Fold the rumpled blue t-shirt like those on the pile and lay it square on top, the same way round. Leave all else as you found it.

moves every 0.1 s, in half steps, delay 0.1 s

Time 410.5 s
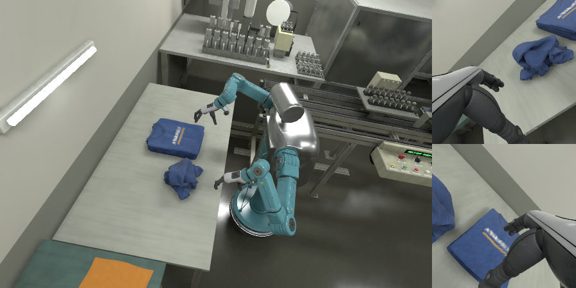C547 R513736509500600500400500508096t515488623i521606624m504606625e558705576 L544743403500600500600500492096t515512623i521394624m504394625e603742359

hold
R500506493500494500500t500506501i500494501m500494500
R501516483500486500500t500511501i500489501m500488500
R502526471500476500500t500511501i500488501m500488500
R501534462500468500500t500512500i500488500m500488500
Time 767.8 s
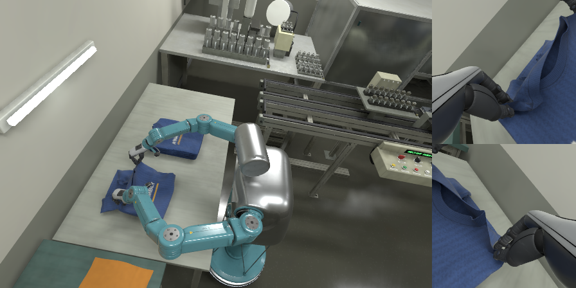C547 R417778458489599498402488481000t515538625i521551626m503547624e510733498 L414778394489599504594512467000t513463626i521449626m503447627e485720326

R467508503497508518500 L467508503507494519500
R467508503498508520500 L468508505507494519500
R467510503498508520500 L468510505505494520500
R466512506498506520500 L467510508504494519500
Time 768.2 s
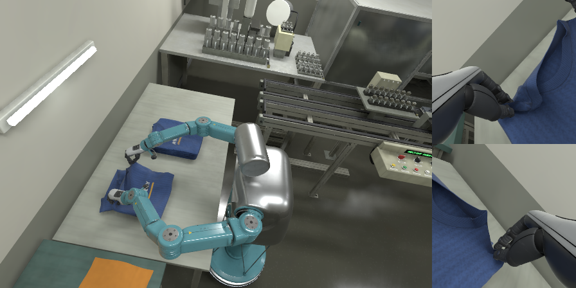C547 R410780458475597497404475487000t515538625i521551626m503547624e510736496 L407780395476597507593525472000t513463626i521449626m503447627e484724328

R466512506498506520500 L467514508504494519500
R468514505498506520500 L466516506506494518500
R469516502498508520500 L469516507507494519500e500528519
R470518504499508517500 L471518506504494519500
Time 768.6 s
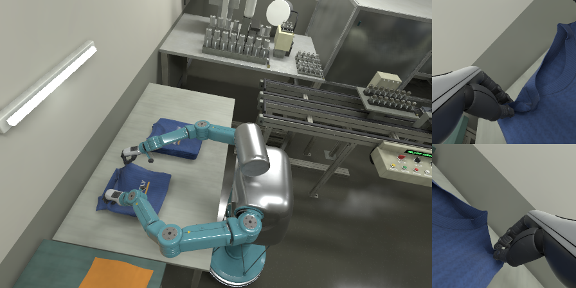C547 R402783460462592497408462492000t515538625i521551626m503547624e509741492 L399783397463593510590538477000t513463626i521449626m503447627e484730332

R472520503500506516500 L473520505503496517500
R472522503499504514500 L473522505504496514500
R476524503498504513500 L474524504503496512500
R480522502500504512500 L480524505502496511500
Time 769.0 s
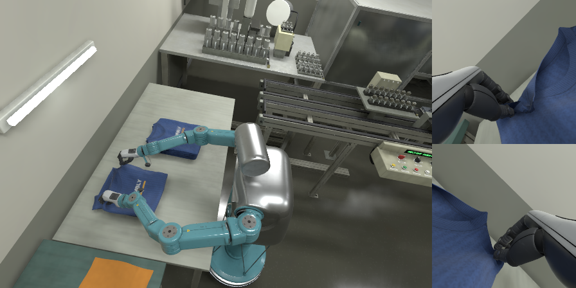C547 R396787460452588497412452496000t515538625i521551626m503547624e508746485 L393787398453588511586548481000t513463626i521449626m503447627e484737337

R485520502501502509500 L486518504501496509500
R488514500 L491514501501498506500
R494508501499502503500 L496508500
hold
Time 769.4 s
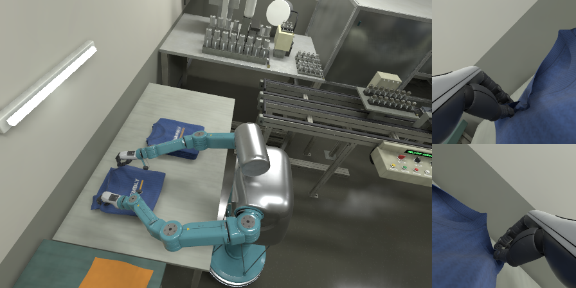C547 R393790460448585498415448497000t515538625i521551626m503547624e507748480 L390790399448585511583553483000t513463626i521449626m503447627e485741340

hold
R500498500
hold
hold
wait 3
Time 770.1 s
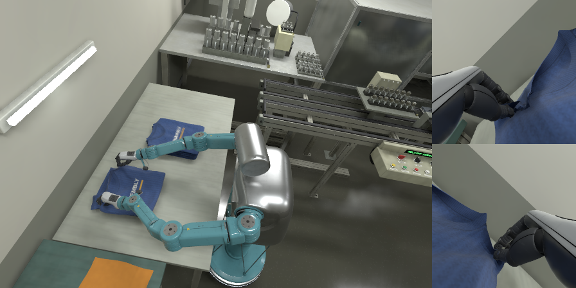C547 R393790460447585498415447498000t515538625i521551626m503547624e507749480 L390791399448585511583553483000t513463626i521449626m503447627e485741340

R500504500 L497500499
R497508499 L497502499
R497510499503500501500 L497504499
R497510499 L497504499
hold
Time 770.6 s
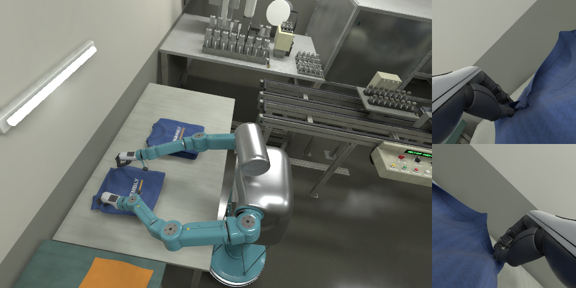C547 R393792460447585499415447498000t515538625i521551626m503547624e507749478 L389791399448585511583553483000t513463626i521449626m503447627e485742341

L498500501
hold
hold
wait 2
R501500502
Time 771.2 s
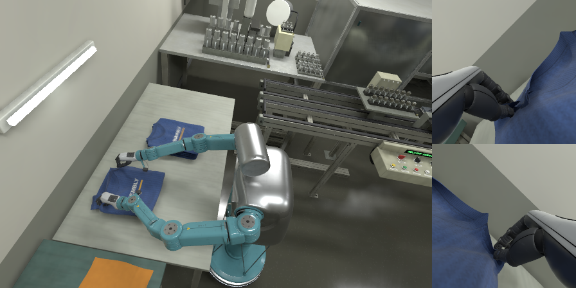C547 R392792460447585499415447498000t515538625i521551626m503547624e507749478 L389791399448585511583553483000t513463626i521449626m503447627e485742341

R503500501
hold
R500502500
hold
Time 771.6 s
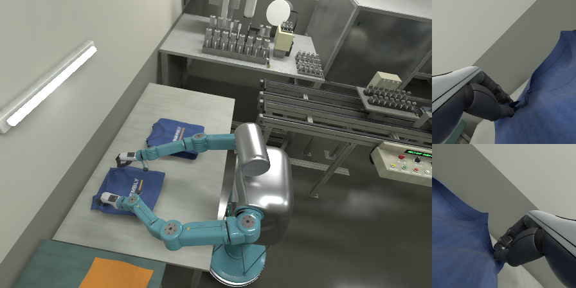C547 R393792460447585499415447498000t515538625i521551626m503547624e507750479 L389791399448585511583553483000t513463626i521449626m503447627e485742341

hold
Rt503527488i498483492m502495497 Lt505469487i498518492m502510494
Rt502510495i499499499m501506500 Lt504487494i499501499m501499497
Rt501490500i500515500m500516501 Lt502509499i500487501m500491498
Rt500482500i501519500m501519501 Lt502517499i500482500m500486499
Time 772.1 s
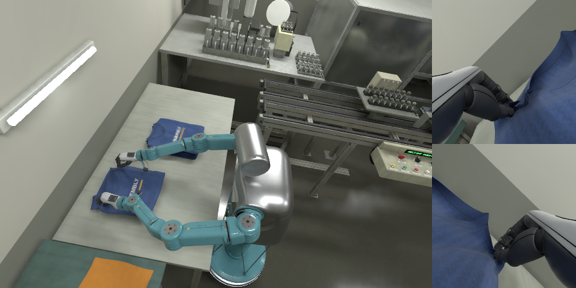C547 R393793460447585499415447498000t515540624i521553626m504551624e507750479 L389791399448585511583553483001t513462625i521447626m504445626e485742341

Rt500479501i500518500m501515500 Lt502519500i500481500m500485500
Rt500489500i500510499m501512500 Lt501511500i500488499m500489500
Rt500497500m500506500 Li500496499m500495500
Lt500501500
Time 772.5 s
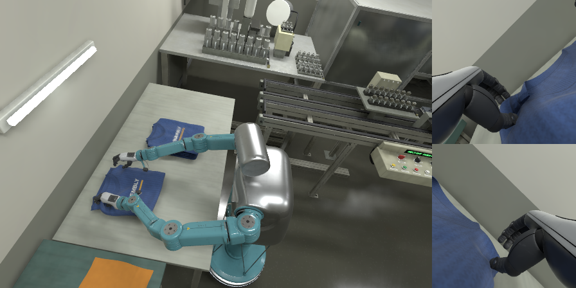C547 R393793460447585499415447498035t515521624i521572625m504570625e507750479 L389791399448585511583553483035t515478624i521428626m504429625e485742341

hold
hold
Lt499500500
hold
hold
hold
Lt500500501
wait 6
R501486502499498498500 L501488497499500498500t500501499
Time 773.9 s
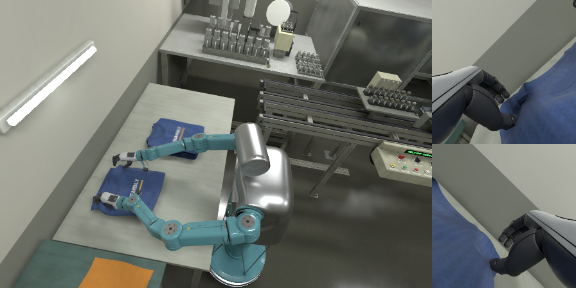C547 R393793460447585499415447498035t515522624i521572625m504571625e507750479 L389791399448585511583553483034t515478625i521428625m504428625e485742341

R500470504500498496500 L500476496500502496500
R500456507500500493500 L501464495499504494500
R501454509498500489500 L502460492498504492500
R502452508499498487500 L505458492497506488500e493450483
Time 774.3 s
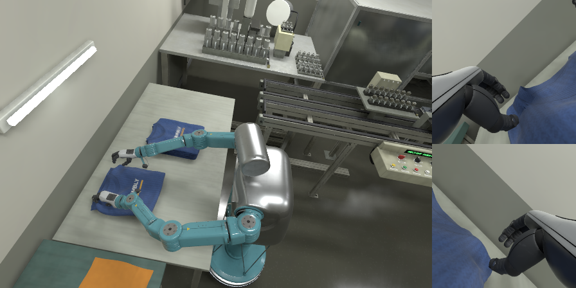C547 R393785462451587498413451497035t515522624i521572625m504571625e506744483 L389785398452587511585549481035t515479624i521428625m504428625e484736338

R507456508500496484500e492450518 L508458490495506484500
R515458505500492481500 L515460491496506481500
R524460505502490480500 L523462488495508480500
R533468504502490480500 L530466487495508480500
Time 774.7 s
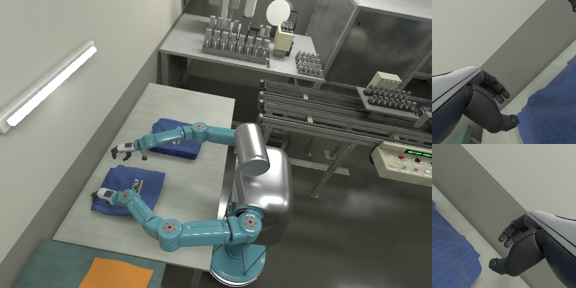C547 R396776463463593497408463493035t515522624i521572625m504571625e506734487 L393776395464593510589538475035t515479624i521428625m504428625e483725334

R534474503500492481500 L533472490493508481500
R532480502500494484500 L530480492495506484500
R523486500500494488500 L522486494498504489500
R512492500500496493500 L511492496499502494500
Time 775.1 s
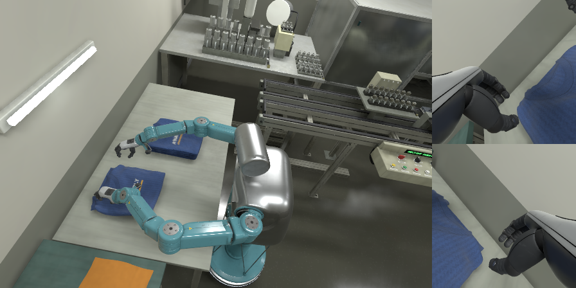C547 R403772463473596496405473487035t515522624i521572625m504571625e507730493 L399772393474596508591527470035t515479624i521428625m504428625e484719330

hold
R500500500
hold
R505500497t500497500i500502500m500503500 L504500500t500503500i500496500m500496500
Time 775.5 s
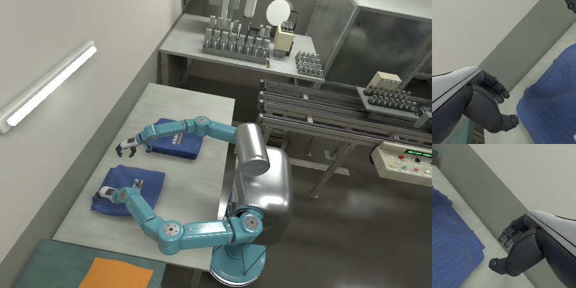C547 R404771463475597496404475487035t515522624i521572625m504571625e507730493 L400771393475597508592526469035t515479624i521428625m504428625e484718330

R525498492502502499500i500503500m500504500 L525498495499500498500
R552496486501504497500 L551494488500500496500m500497500e510480462
R579492476500504493500e530486559 L578492486499500494500e518474448
R598494470501504490500e532486558 L594496486498500492500e520478444
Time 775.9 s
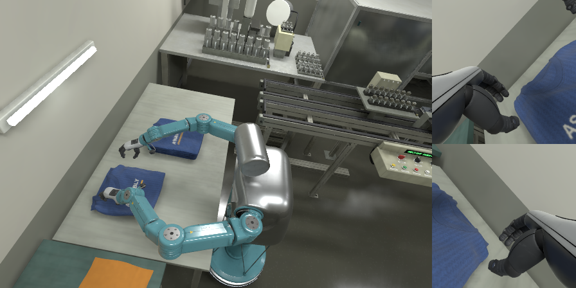C547 R414771460477597497403477489041t515519624i521575625m504575625e511729501 L410771391478597507592524469042t515481624i521425625m504424625e486715322

R604496468501504490500e532490551 L600498488497500490500e521482448
R606502467501504490500e530494543 L602500491498498489500e520486456
R604506468500508493500e525498534 L600506496498496492500e517492466
R602514468501510495500e520504525 L598514500499492494500e512498477
